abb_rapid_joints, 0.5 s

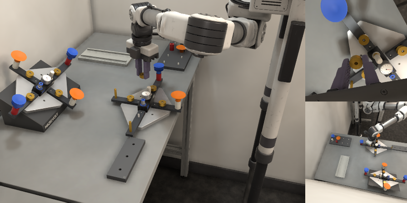R joints -82 108 88 134 -105 -78 -116, 572 75 956, 0 -1 -100, -90 44 0, 25. Torso joints 647. Base. Camera 214 1105 1573, 25 -79 -56, -96 -29 -1
MoveAbsJ [-81.7,108.2,88.1,134.4,-104.6,-78.4,-115.6], vmax, fine, tool0;
g_MoveTo 24.7;
Set_torso [647.4];
Set_base [0.0,0.0,0.0];

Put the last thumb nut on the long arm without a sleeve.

MoveAbsJ [-99.6,107.8,88.7,131.1,-104.5,-79.4,-144.6], vmax, fine, tool0;
g_MoveTo 0.0;
Set_base [-0.2,0.1,0.0];
